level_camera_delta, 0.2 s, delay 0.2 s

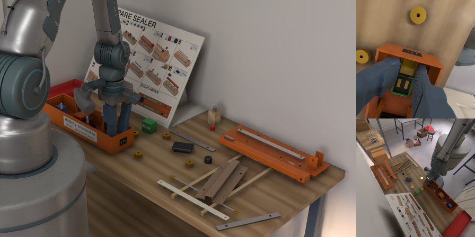R -154 843 1478, 0 100 0, -67 0 -74, 25. Base. Camera 895, 2 47 88, 100 -4 0

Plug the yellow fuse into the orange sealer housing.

R500511501500500500500
